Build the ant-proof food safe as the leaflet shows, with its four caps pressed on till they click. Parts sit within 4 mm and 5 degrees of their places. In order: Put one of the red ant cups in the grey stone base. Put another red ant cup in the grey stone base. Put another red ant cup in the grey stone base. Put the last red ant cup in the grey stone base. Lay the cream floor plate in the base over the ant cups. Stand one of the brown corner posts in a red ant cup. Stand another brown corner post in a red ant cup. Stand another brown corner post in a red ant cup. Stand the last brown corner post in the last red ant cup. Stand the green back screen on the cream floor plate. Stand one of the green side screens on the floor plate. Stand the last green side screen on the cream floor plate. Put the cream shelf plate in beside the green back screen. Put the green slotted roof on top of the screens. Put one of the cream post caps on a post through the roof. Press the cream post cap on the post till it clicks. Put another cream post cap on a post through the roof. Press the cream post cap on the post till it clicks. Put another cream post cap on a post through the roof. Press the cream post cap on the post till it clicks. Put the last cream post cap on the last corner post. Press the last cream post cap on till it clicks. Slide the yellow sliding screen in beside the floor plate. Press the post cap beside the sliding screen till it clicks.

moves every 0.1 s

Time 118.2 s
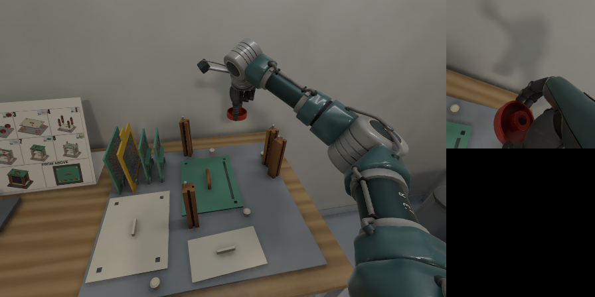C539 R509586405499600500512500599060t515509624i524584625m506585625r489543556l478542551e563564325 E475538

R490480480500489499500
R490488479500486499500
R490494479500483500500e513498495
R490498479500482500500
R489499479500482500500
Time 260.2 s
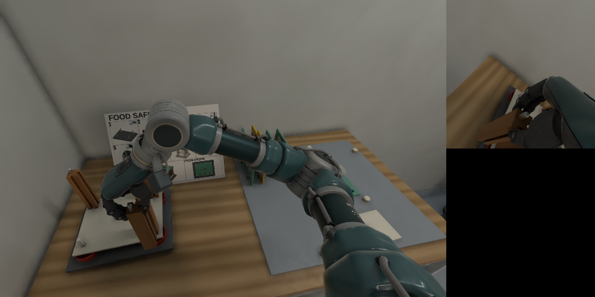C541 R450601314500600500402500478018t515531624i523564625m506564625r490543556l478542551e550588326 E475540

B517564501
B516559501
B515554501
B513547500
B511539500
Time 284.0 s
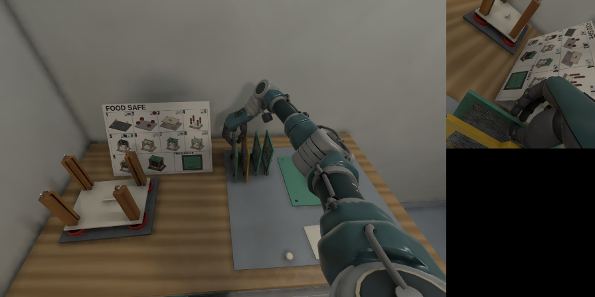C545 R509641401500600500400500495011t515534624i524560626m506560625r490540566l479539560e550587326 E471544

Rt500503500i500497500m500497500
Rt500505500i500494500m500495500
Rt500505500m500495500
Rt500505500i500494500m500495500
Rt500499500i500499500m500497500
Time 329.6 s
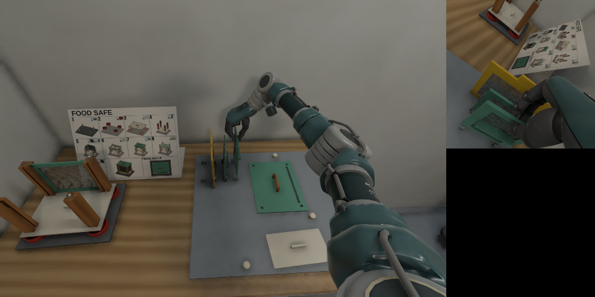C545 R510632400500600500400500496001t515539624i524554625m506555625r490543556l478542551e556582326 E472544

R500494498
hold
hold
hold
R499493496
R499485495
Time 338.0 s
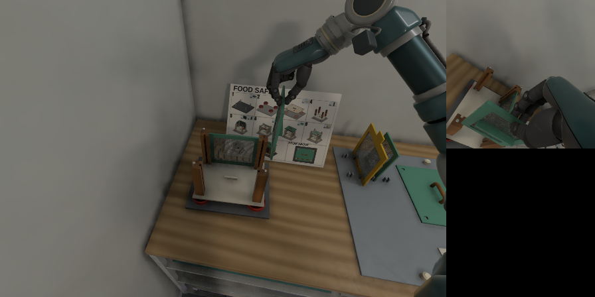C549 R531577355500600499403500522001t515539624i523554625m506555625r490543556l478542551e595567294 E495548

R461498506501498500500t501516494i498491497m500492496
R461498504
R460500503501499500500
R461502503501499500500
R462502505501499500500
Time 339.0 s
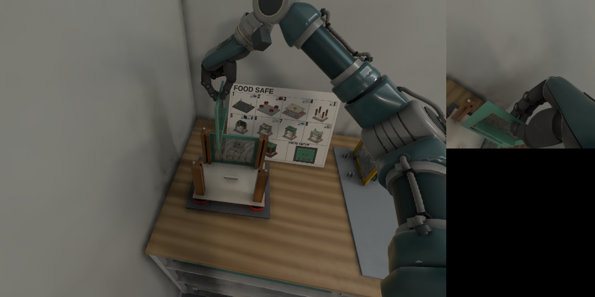C549 R495577361500600501402500517001t515539624i523554625m507555625r490543556l478542551e571565311 E495548

R466500504501499500500
R472499503
R478499501
R487502500
R494505499
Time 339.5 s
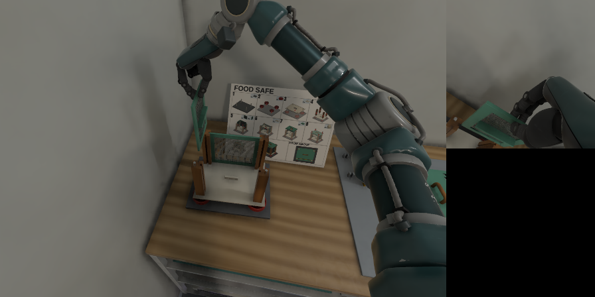C549 R480578363500600502401500516001t515539624i523554625m507555625r490543556l478542551e562564314 E495548

R498508499
R499509499
R499509499
R500509499
R500508498
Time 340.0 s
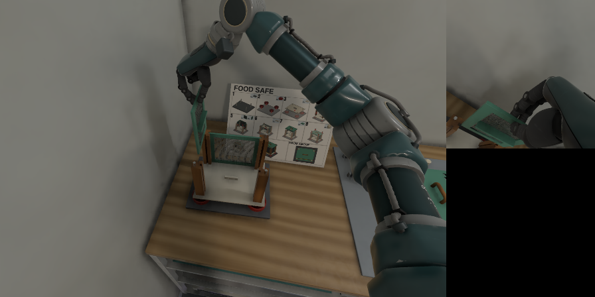C549 R480582363500600502401500517001t515539624i523554625m507555625r490543556l478542551e562567314 E495548

R499507498
R499504498
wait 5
R499500499
hold
hold
hold
R498500498
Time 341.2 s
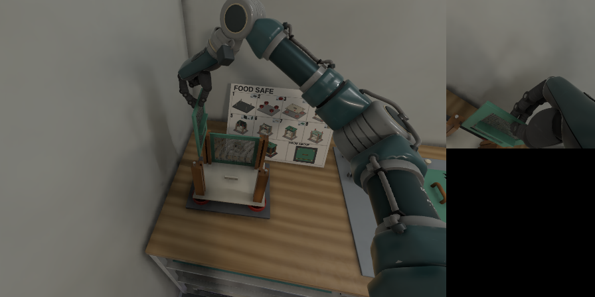C549 R480585363500600502401500517001t515539624i523554625m507555625r490543556l478542551e562568314 E495548

R498501498499500500500t503516494
R497502498
R497502498499500501500
R497503498
R498503498
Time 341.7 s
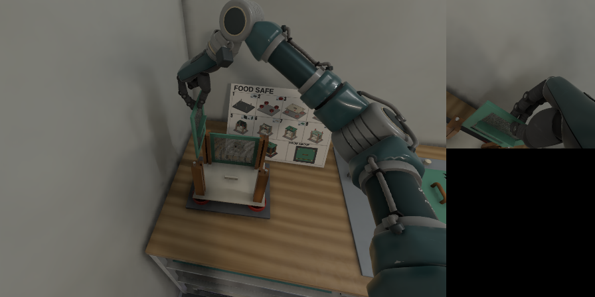C549 R480586363499600501401499516001t515539624i523554625m507554625r490543556l478542551e562569314 E495548

R499504499
R499504499
R499505499
R498504499
hold
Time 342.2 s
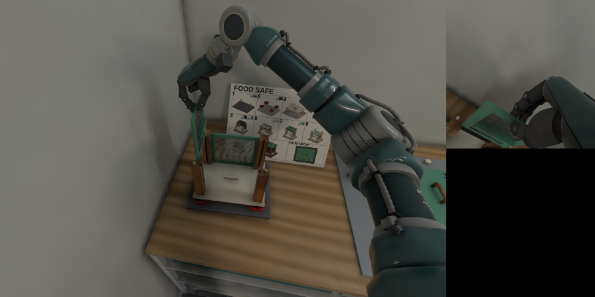C549 R479588363499600501401499516001t515539624i523554625m507554625r490543556l478542551e562571313 E495548

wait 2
R499500498
R499501498500499500500
R499502498
R499502499
R499502499
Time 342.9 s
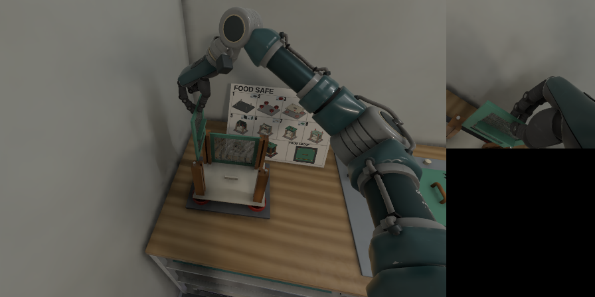C549 R479589363499600500401499516001t515539624i523554625m507554625r490543556l478542551e562571313 E495548

R499503499
R499503498
R499502497
R499502497e502498499
R499502498
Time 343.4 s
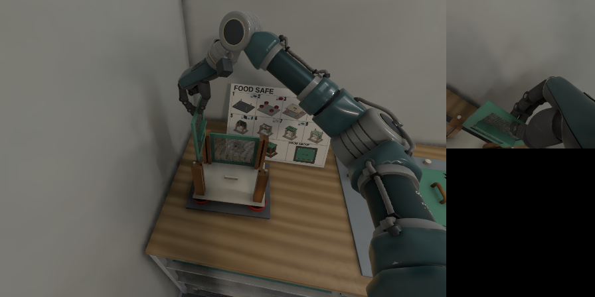C549 R479591363499600500401499516001t515539624i523554625m507554625r490543556l478542551e563572313 E495548

hold
hold
hold
R499501498
R499503498
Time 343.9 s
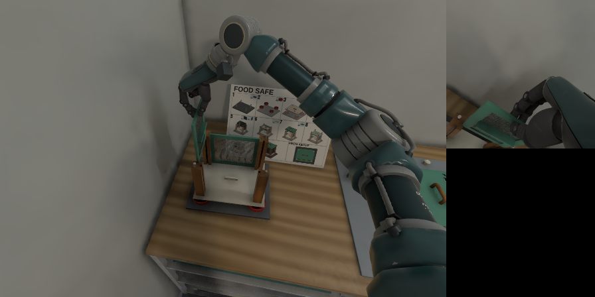C549 R480592363499600500401499516001t515539624i523554625m507554625r490543556l478542551e563572313 E495548

R499506498
R499507499
R499510499
R499513499
R499515498
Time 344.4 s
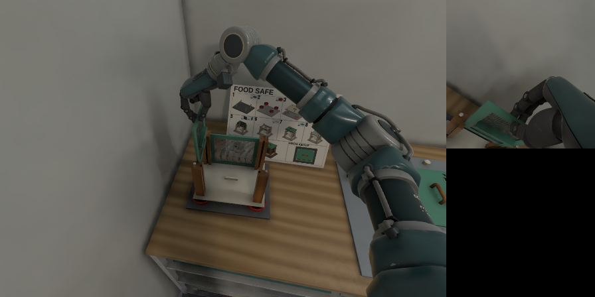C549 R480598363499600500401499516001t515539624i523554625m507554625r490543556l478542551e563575312 E495548

R499514498
R499513499
R499513499
R499514499
R499514499
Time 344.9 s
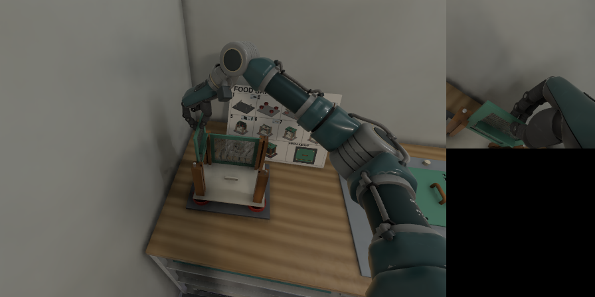C549 R479605363499600500401499516001t515539624i523554625m507554625r490543556l478542551e564579311 E495548

R498514499
R497513499
R497513498
R498514498
R499514498
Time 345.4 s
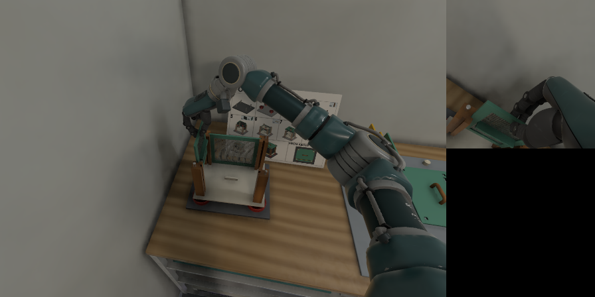C549 R479612363499600500401499516001t515539624i523554625m507554625r490543556l478542551e564582310 E495548

R500514499
R500515499
R500516498
R499514498
R499513498
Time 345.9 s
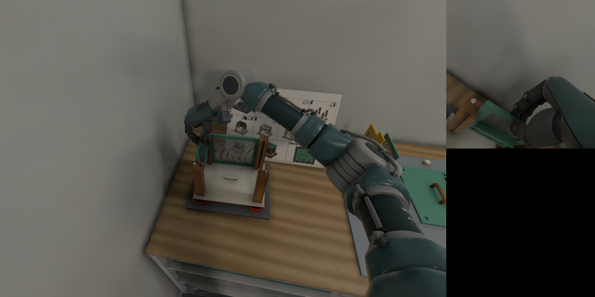C549 R479620363499600500401499516001t515539624i523554625m507554625r490543556l478542551e564586309 E495548

R499513499
R499514500
R499515500
R499515499e501504499
R500512498
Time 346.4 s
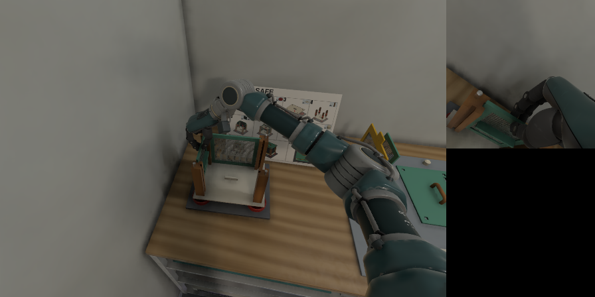C549 R479627363499600500401499516001t515539624i523554625m507554625r490543556l478542551e564589307 E495548

R500508499
R499507498
R499506499
hold
R499500499
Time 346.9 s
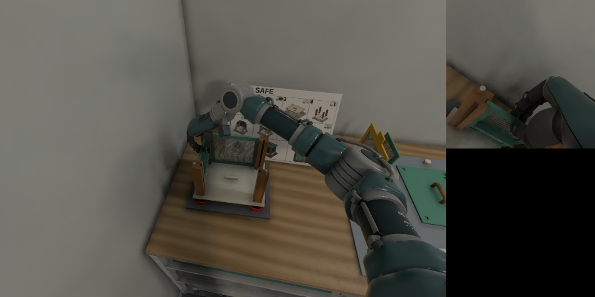C549 R479630363499600500401499516001t515539624i523554625m507554625r490543556l478542551e564590307 E495548

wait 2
Rt501508497i499496498m499496498
Rt499500500i500499500m500499500
Rt500499500i500501500m500501500
Rt500499500i500502500m500502500
Rt500499500i500502500m500503500
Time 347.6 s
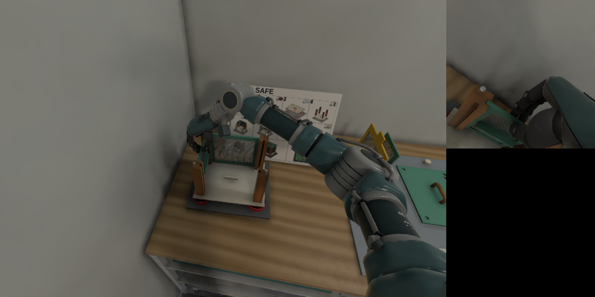C549 R479630363499600500401499516005t515536624i524556625m507556625r490543556l478542551e564590307 E495548

Rt500498500i500503500m500503500
Rt500497500i500503500m500503500
Rt500498500i500503500r500499502l500499501
Rr500498504l500498504
Rr501496505l501498506
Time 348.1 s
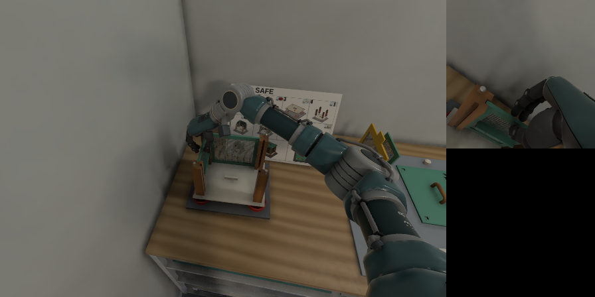C549 R479630363499600500401499516011t515534624i524560626m507560625r490542559l478540553e564590307 E495548

Rr500499506l500500504
Rm499501500r500500504l500500502
Rr500501503l500500502
Rr500500502
Rr500500502
R499496499l500500501
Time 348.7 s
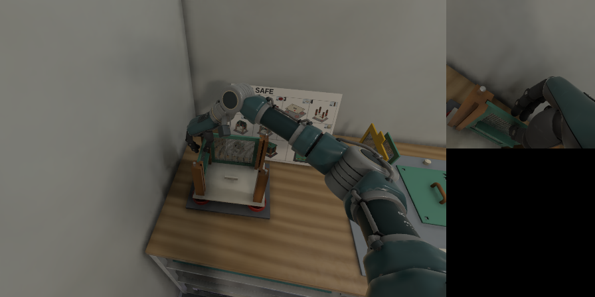C549 R479630363499600500401499516011t515534624i524560626m506561625r490541565l478540558e564590307 E495548

R500490499r500500501
R500484498l501500501
R500481498
R500480498
R500480498l500499501
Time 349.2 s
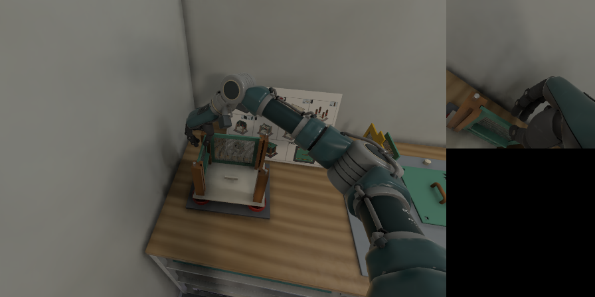C549 R480622363499600501401499516011t515534624i524560626m506561625r490541566l479540559e564587308 E495548

R500482499500501500500
R501484499500502500500
R506487498500505500500
R513489497500508500500
R519490496500511500500
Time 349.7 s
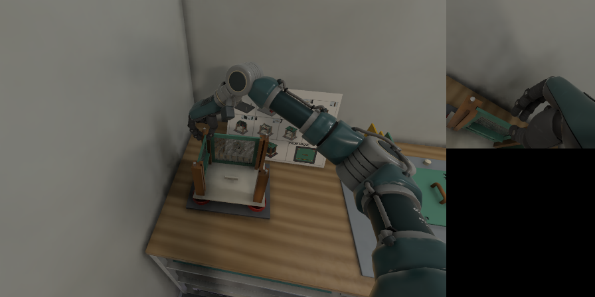C549 R484614363499600501403499524011t515534624i524560626m506561625r490541566l479539560e568584308 E495548

R523490495500513499500
R524489496499514499500
R523490497499514500500
R522490497500514500500
R522492496500514499500e521493490
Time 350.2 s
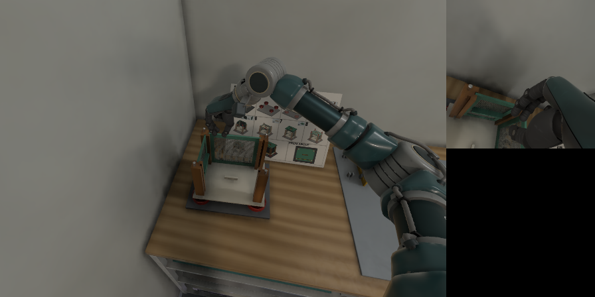C549 R496609361499600500412499547011t515534624i524560626m506561625r490541566l479539560e579582303 E495548

R521494496500514499500
R519496497500514500500
R517497498500513500500
R516497497500513500500
R515497497500514500500
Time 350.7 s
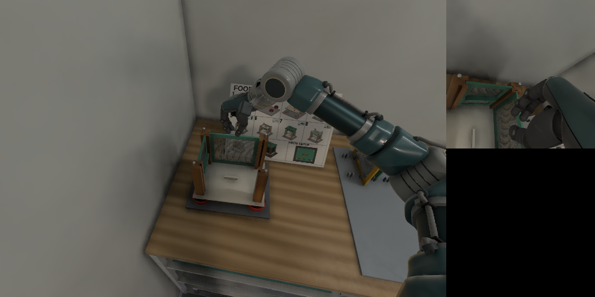C549 R506608361499600500426499567011t515534624i524560626m506561625r490541566l479539560e588580298 E495548

R515498497500514500500
R516498497500514499500
R516498496500514499500
R515498496500514500500
R515498497500514500500
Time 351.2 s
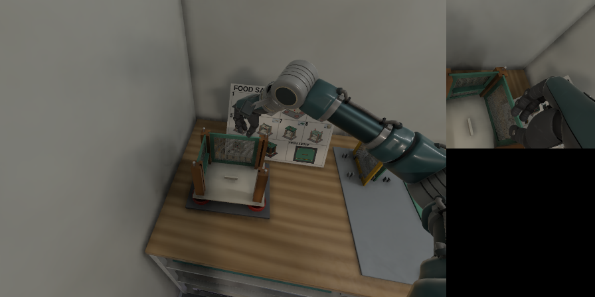C549 R514607359499600500445499583011t515534624i524560626m506561625r490541566l479539560e593579293 E495548

R515497497500513500500
R515497496500513500500
R514497496500512500500
R512498497499510499500
R509498498499507499500
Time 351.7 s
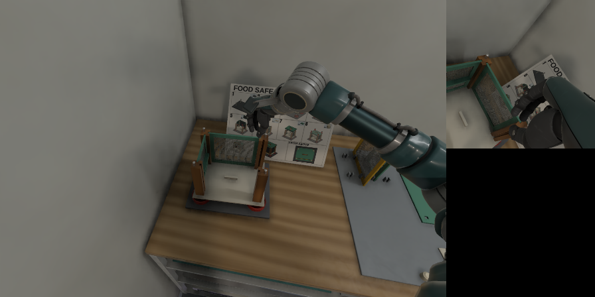C549 R522606359500600500463500593011t515534624i524560626m506561625r490541566l479539560e597578290 E495548

R506499499500505500500
R503499499501503500500
hold
hold
hold
B499498500
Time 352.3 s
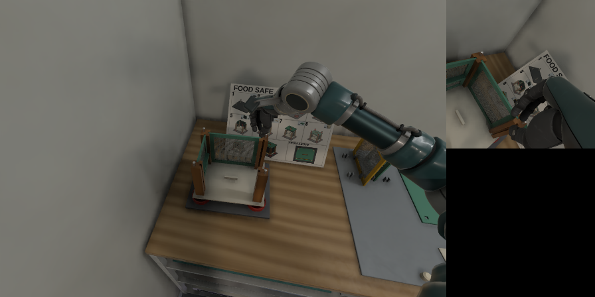C549 R523606359500600500466499594011t515534624i524560626m506561625r490541566l479539560e598578289 E495548

B498493501
B496486503
B494478505
R501500498 B491470506
B489464508
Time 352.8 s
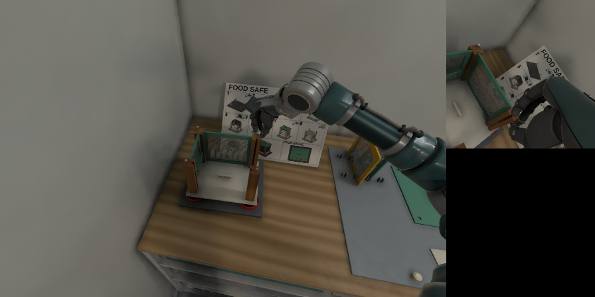C549 R524606358500600500466500594011t515534624i524560626m506561625r490541566l479539560e597578289 E495548

B487459509
B486454510
B485451510
B485449511
B485448511
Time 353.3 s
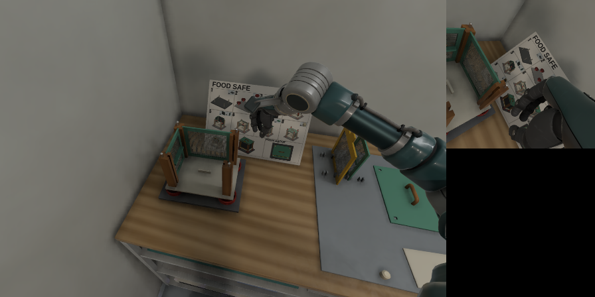C549 R523606358499600500466499594011t515534624i524560626m506561625r490541566l479539560e595578289 E495548

B485448511
B485449511
B485452510
B486455509
B488460508
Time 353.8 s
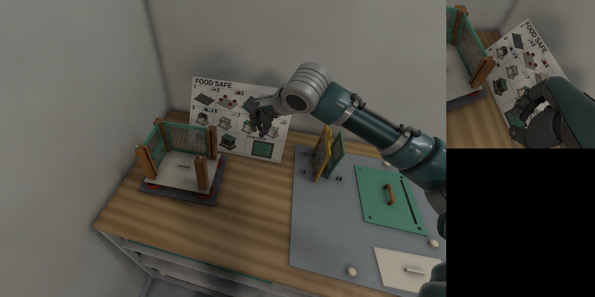C549 R523606359499600500466499594011t515534624i524560626m506561625r490541566l479539560e595578290 E495548

B490466508
B492472506
B494479505
B496487503
hold
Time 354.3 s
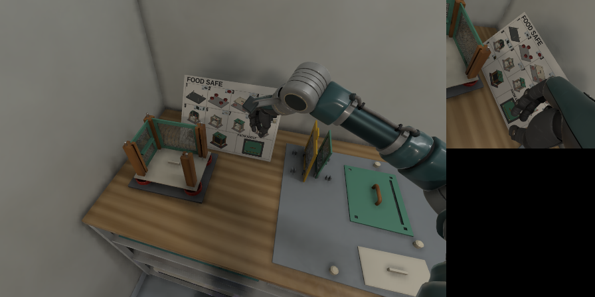C549 R522606359499600500466499594011t515534624i524560626m506561625r490541566l479539560e596578290 E495548

hold
hold
hold
hold
hold
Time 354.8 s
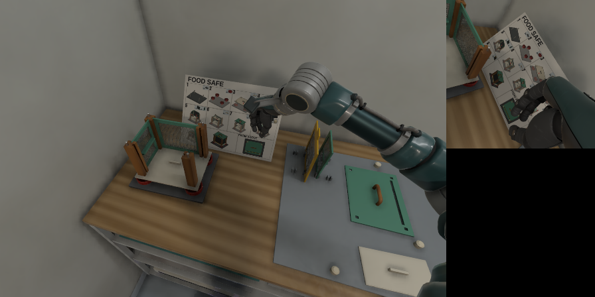C549 R523606358500600500466499594011t515534624i524560626m506561625r490541566l479539560e598578289 E495548

hold
hold
hold
E492498
E468494
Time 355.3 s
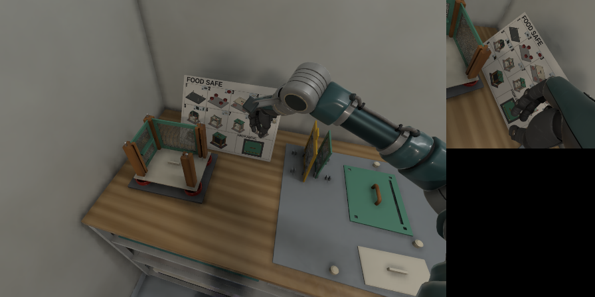C549 R521606359500600500465500594011t515534624i524560626m506561625r490541566l479539560e597578290 E494548

E436487
E410482
E401480
E416483
E446490
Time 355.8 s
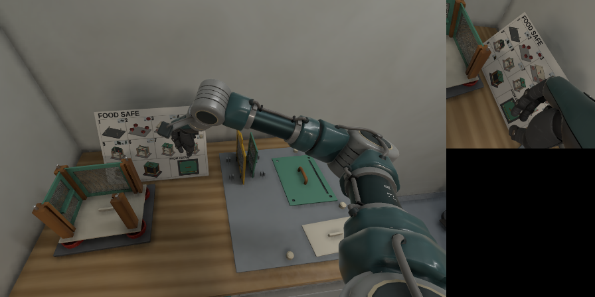C544 R466608357499600500430500571011t515534624i524560626m506561625r490541566l479539560e563580325 E470543

hold
hold
hold
hold
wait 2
R502500500500502500500
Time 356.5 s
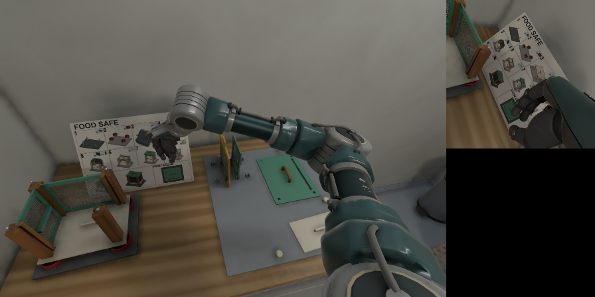C543 R459608355499600500426500567011t515534624i524560626m506561625r490541566l479539560e557580329 E467542

R506500502500505500500
R510501505500509500500
R513501508500512500500
R514501510500515500500
R514500512500516500500
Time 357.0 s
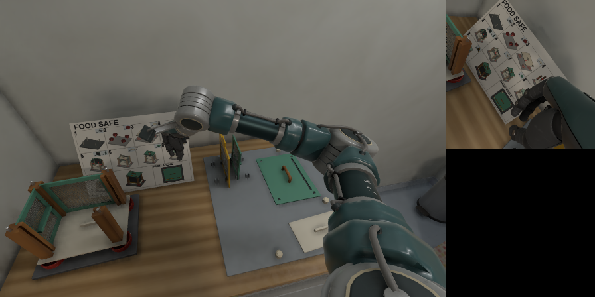C543 R465608359499600500440500580011t515534624i524560626m506561625r490541566l479539560e560580328 E467542

R515500513500516500500
R515500513501517500500
R515500512501517499500
R514500511500516499500
R515500511500516500500
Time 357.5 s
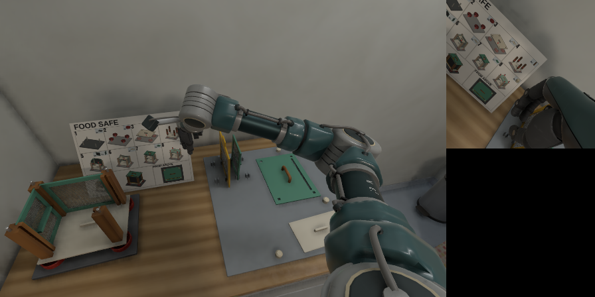C543 R472609366499600500466500594011t515534624i524560626m506561625r490541566l479539560e561580327 E467542

R516501511500517500500
R517501512500517500500
R516502512500516499500
R516501512500516499500
R516501512500516499500
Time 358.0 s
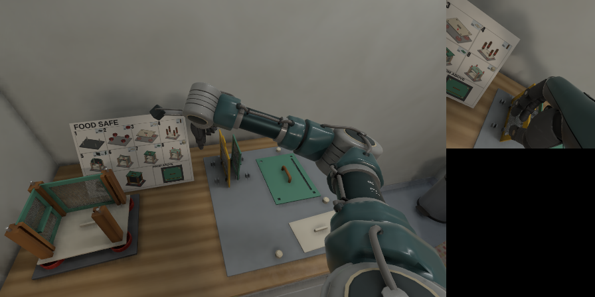C543 R481610373499600500495500600011t515534624i524560626m506561625r490541566l479539560e561580327 E467542

R516500513500516500500e500497501
R515501512501516500500
R516500512501517500500
R515501511500517500500
R515501512500516500500
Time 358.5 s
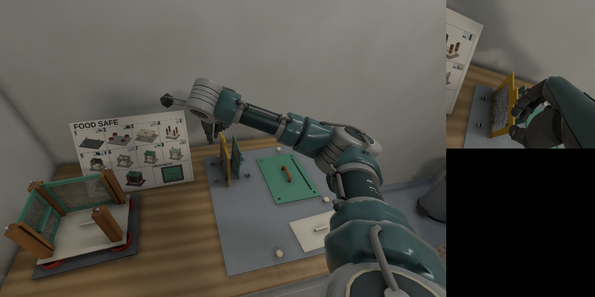C543 R489610380499600500524500597011t515534624i524560626m506561625r490541566l479539560e561579327 E467542

R515500512500516499500
R515499511500517499500
R514499510500517500500
R515500510500516500500
R516500511500516500500
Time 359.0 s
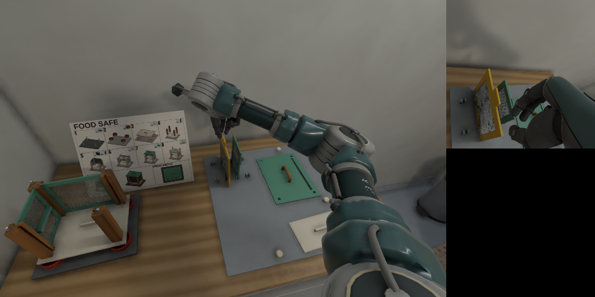C543 R496610386499600500548501588011t515534624i524560626m506561625r490541566l479539560e558580328 E467542

R515501511501515499500
R512501510501514499500
R507501506
R503500501500503500500
hold
